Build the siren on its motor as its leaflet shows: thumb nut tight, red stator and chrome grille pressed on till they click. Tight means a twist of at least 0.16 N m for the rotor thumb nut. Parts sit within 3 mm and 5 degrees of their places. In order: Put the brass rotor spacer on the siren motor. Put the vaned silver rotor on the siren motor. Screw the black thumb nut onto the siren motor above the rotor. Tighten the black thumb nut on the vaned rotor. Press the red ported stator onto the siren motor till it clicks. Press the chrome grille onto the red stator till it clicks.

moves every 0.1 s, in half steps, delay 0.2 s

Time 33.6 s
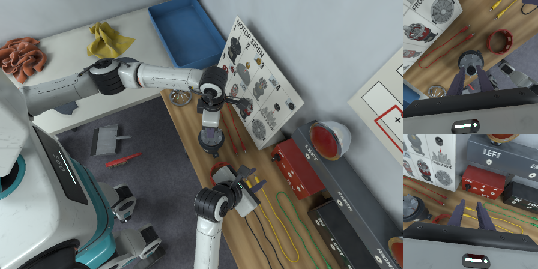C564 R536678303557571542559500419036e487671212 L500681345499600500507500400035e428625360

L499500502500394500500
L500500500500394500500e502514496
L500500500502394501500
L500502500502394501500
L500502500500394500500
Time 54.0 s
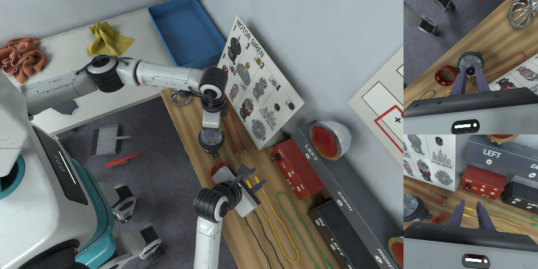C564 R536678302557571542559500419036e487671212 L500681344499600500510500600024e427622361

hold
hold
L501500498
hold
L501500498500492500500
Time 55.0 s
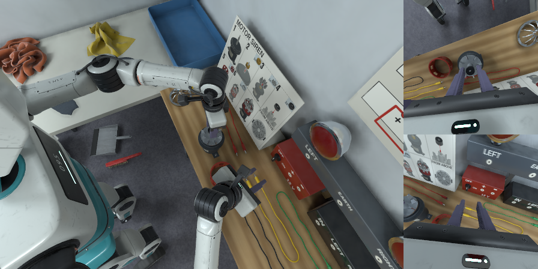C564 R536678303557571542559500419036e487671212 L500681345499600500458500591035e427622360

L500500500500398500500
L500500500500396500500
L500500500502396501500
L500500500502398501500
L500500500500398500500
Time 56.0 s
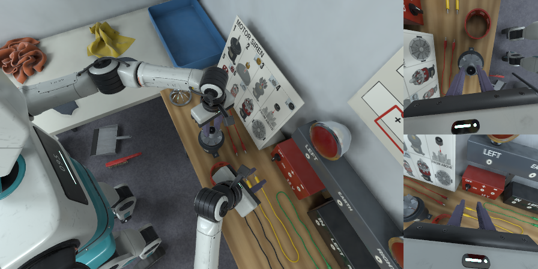C564 R536678302557571542559500419036e488671212 L500681345499600500432499427035e428624360

L500500500500404500500
L500500500502440501500
hold
L500500500500498500500
hold
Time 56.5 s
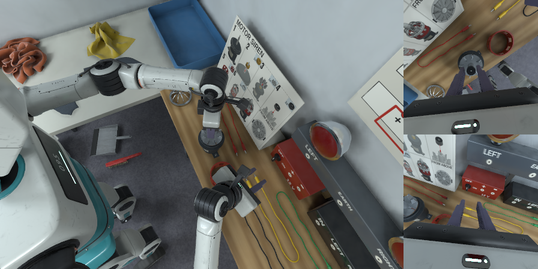C564 R536678302557571542559500419036e487671212 L500681345499600500491500400035e428625359

L500500500500500500465
hold
hold
hold
L501500503500508500500
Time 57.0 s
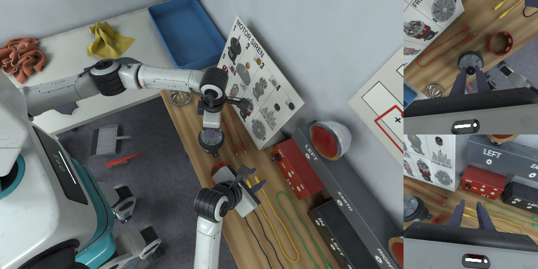C564 R536678302557571542559500419036e487671212 L500681344499600500491500400024e428625359

L501500503500544500500
L501500503501582498500
L501500503498600499500
L501500503498604499500
L499500502500604500500
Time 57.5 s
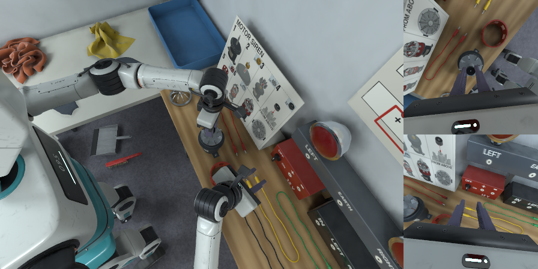C564 R536678302557571542559500419036e487671212 L500681344499600499442499418024e428625360

L499500502500604500500
L499500502500604500500
L499500502500604500500
L499500502500604500500
L499500502500604500500
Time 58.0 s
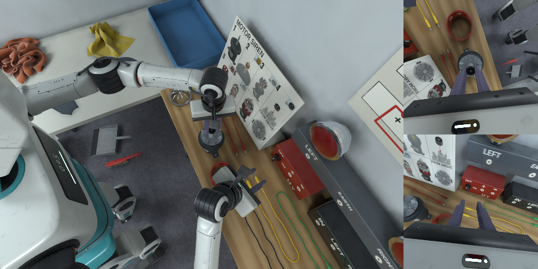C564 R537678302557571542559500419036e487671212 L500681345499600500400499503024e427623360

L499500502500604500500
L499500502500604500500
L499500502500604500500
L499500502498596499500
L497500501500562500500
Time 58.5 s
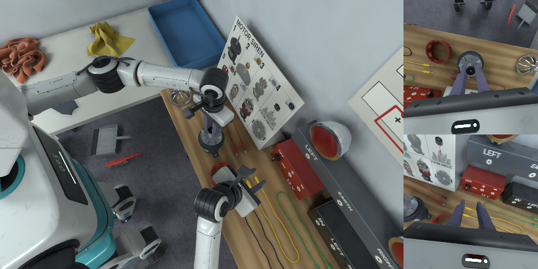C564 R536678302557571542559500419036e487671212 L500681344499600500447500585024e427622360

L497500501
hold
hold
L499500502500536500500e499508502
L499500502500568500500
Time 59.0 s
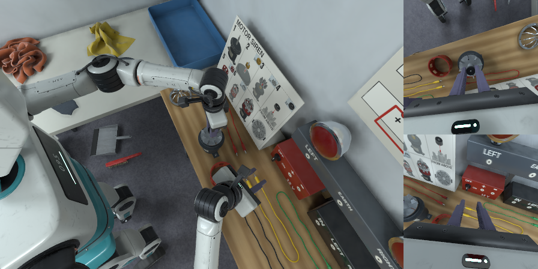C564 R536678302557571542559500419036e487671212 L500681344500600500472500596025e427622361

L497500501500550500500
L499500502
hold
hold
R477508511499490502540 L499500502502502501514
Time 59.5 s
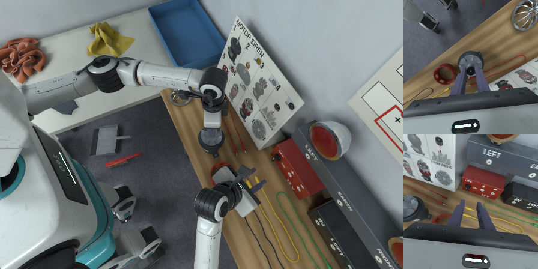C564 R536678302557571542559500419036e487671212 L500681344500600499504501600024e427623361

R454516522497480501540
R440520526497474501540 L499500502500502500500
R435524528496472503540
R435530528496472503540
R438538525498472504540 L500496500
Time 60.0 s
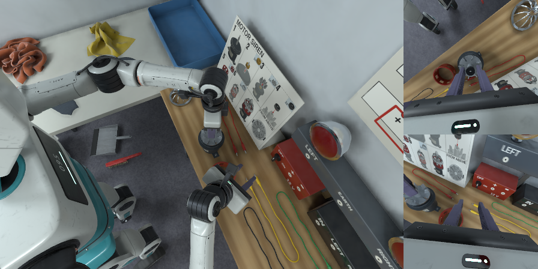C564 R524682308548572550573499431067e486672210 L500681345500600499504501600038e427623361

R450540520498474504536 L501472503
R462542514498478504500 L499448506500496500500
R477542511499486502500 L500452509503472495500
R488540505 L501468512504450488500
R495526502 L501482512501452489500
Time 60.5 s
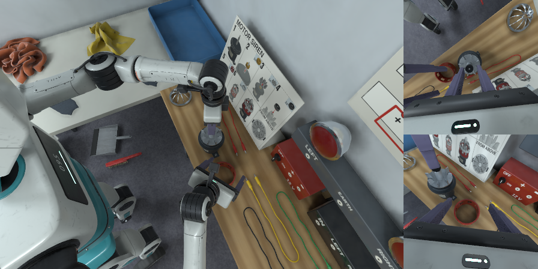C564 R512693313535574557585500448112e482675207 L500673346501600501496500600038e427619362

L500490509499464493500
L501492507500476496500
L501492512500478496500
L499486520500466491500
L498484526499450488500
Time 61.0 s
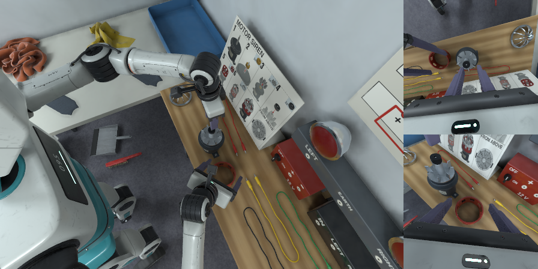C564 R512696313534574557586500448112e480676206 L500670349508600503463500593038e424618367

L498486530496432482500
L500492531493418479500
L502498532488412474500e471520541
L501500534487410473500e470524538
L499500538482410473500e465526538
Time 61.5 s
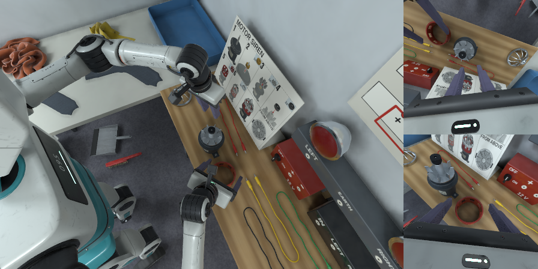C564 R512696313534574557586500448112e481675206 L500667357523597508415516550038e417620377

Re501502503 L497500541479410471500e463528538
L498500544475412470500
L498498544471414468500
L499498542470416467500
L498500544466416465500
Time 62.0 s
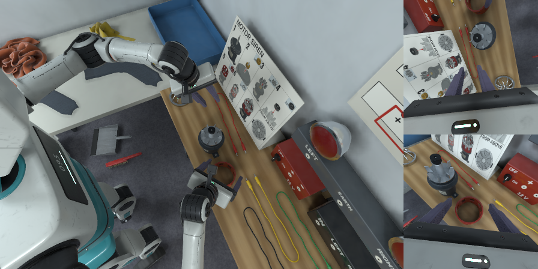C564 R512696313534574557586500448112e481676206 L500666368540591514416542466038e407627387

L498500544462418463500
L498500544461420462500
L499498542458422463500
L497498541454426462500e464552509
L496498538456434462500
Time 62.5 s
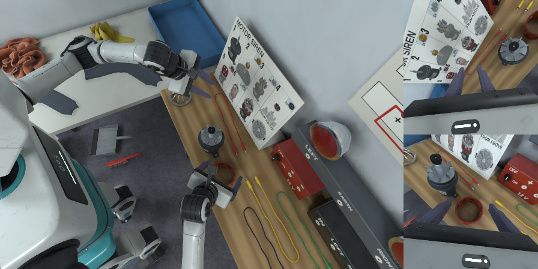C564 R512696313534574557586500448112e481676206 L500666380556580521482536408038e397638393

L498498535461444467500
L498498526470458476500
L499500515479472483500
L500500509491486491500
hold
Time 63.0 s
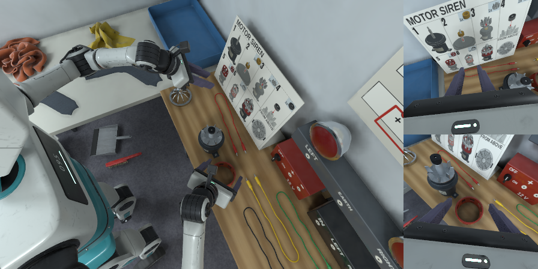C564 R512696313534574557586500448112e481676206 L499666388566571524533501406038e389648394

L500500500500500500500
hold
R499504502
R499518502
R499536502
R499544502
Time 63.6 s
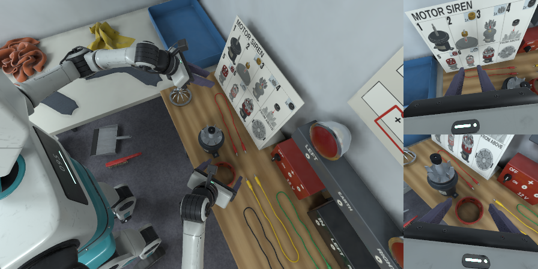C564 R511698313534574557586500448112e480676206 L499665389566571525535500406038e389648394

R499544502
R500536500
R501528498
hold
R498504499
